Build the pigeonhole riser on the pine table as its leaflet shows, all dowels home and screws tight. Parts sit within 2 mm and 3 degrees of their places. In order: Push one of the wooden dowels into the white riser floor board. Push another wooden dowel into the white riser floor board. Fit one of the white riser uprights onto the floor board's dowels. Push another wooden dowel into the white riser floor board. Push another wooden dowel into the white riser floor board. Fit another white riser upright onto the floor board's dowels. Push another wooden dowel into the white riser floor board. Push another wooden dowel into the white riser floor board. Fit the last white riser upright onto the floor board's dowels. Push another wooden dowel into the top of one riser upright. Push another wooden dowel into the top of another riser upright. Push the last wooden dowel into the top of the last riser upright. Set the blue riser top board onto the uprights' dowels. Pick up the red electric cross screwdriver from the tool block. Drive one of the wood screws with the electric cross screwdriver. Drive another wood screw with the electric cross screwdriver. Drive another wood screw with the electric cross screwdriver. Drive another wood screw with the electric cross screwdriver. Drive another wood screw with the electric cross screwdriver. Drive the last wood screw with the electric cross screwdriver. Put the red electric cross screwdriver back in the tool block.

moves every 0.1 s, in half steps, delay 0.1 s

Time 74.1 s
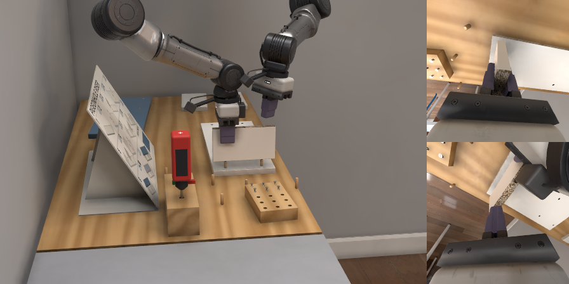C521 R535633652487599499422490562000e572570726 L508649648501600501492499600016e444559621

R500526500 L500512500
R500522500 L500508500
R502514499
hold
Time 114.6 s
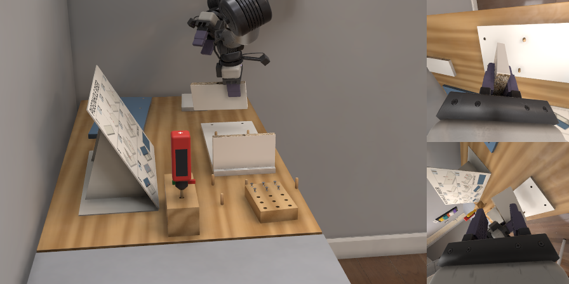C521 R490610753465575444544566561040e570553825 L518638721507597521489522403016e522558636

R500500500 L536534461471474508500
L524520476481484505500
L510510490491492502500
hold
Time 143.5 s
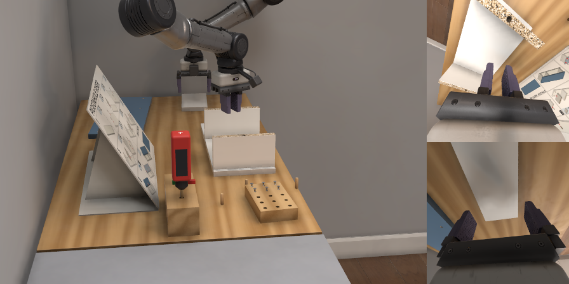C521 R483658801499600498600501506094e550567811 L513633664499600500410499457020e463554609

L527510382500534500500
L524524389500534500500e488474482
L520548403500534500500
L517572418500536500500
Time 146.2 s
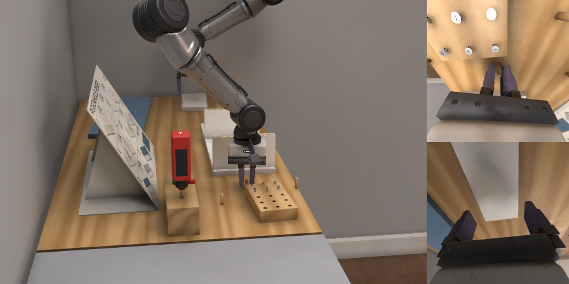C521 R482658801499600498600502506094e550567811 L521668622499600501400499509010e470558612

hold
hold
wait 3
L500484503
L502464509500502500500
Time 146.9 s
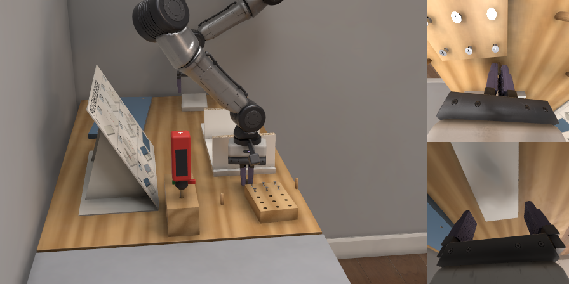C521 R482658801499600498600502506094e550567811 L521668622499600501400499509006e470558612

L502436522500508500500
L502414534502512499500
L502400547502514499500e459470477
L504402553501516502500e465478484
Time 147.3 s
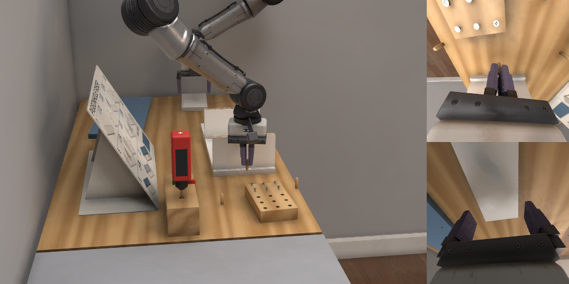C521 R482658801499600498600502506094e550567811 L522653628500600501401500515006e464553607

L504416566501516502500
L502436577500516500500
L500460594500516500500
L500480607501516502500
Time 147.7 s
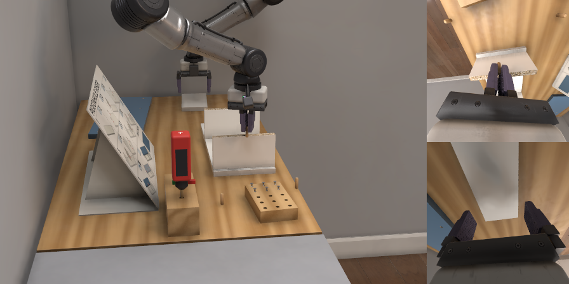C521 R482658801499600498600502506094e550567811 L522638639500600501403500525006e459550606

L502492618501516502500
L502498621500516500500e515556564
L503500623500516500500e514558573
L503500623500516500500e520556576
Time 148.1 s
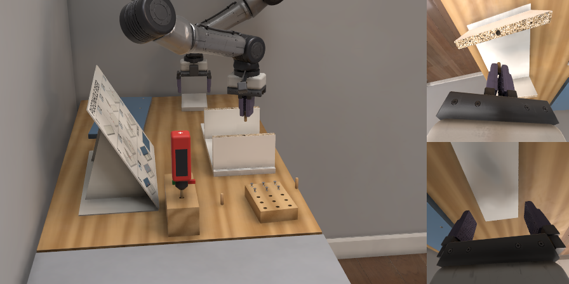C521 R482658801499600498600502506094e550567811 L523635666500600501407499537006e462559616

L503500620500514500500e522552579
L503500620500514500500e521548585
L503500620500516500500e519542589
L503498620500516500500e519538595
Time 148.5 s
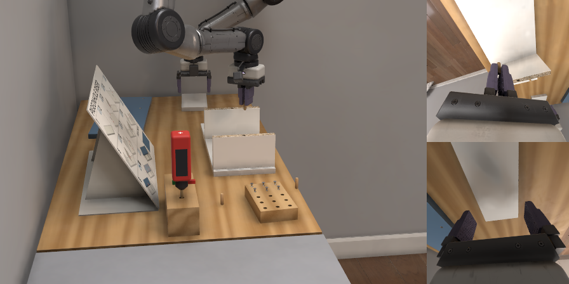C521 R482658801499600498600502506094e550567811 L524635691500600501412499547006e466570632

L502498621500516500500
L502502618500514500500
L502514613500516500500
L502528603500516500500
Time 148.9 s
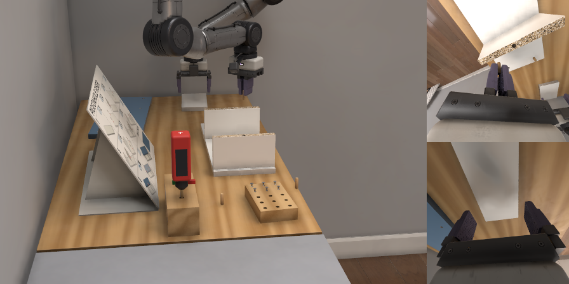C521 R482658801499600498600502506094e550567811 L524635716500600501418499557006e471578653

L500550587502516499500
L500570574502514499500
L498584562500514500500
L501584556500514500500
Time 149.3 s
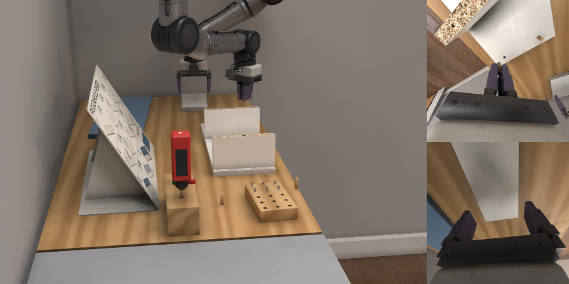C521 R482658801499600498600502506094e550566811 L525647734500600501425499566006e474580671

L501566540502510499500
L501542524502506499500
L500520510
hold
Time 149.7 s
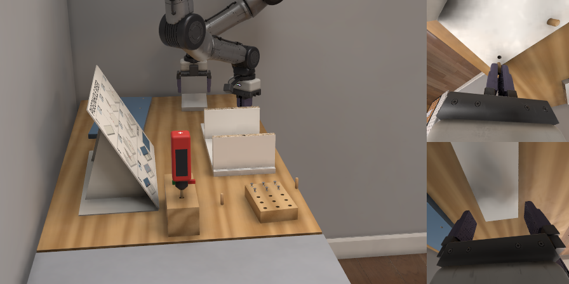C521 R482658801499600498600502506094e550566811 L525659741500600501429499571006e479579683

hold
hold
hold
L499508498
L498518497
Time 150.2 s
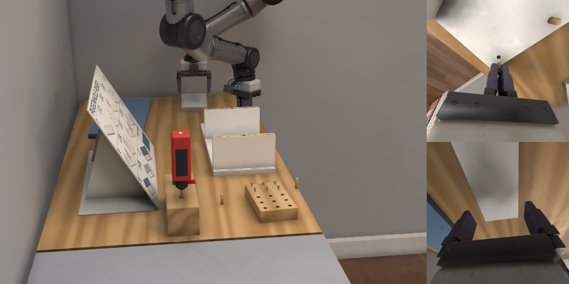C521 R482658801499600498600502506094e550566811 L525660742500600501429499571006e479579683

L499520498
L500516500
L500516500
L500516500
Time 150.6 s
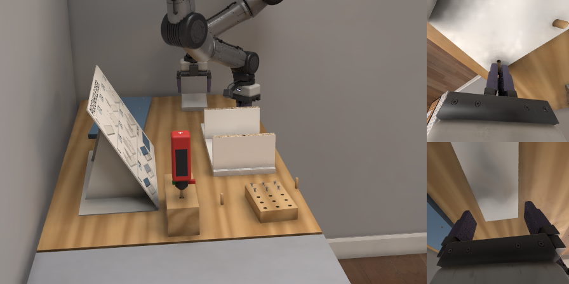C521 R482658801499600498600502506094e550566811 L525664741500600501429499571006e480579684

L500510500
hold
hold
L501500502
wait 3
L501500502500500500515
L501500502500500500510
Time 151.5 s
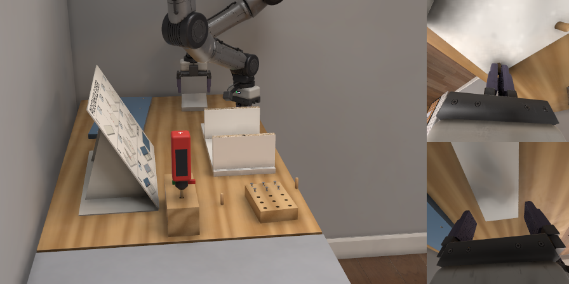C521 R482658801499600498600502506094e550567811 L524665741500600501429499571006e480579685

hold
hold
hold
L499500498
L499498498
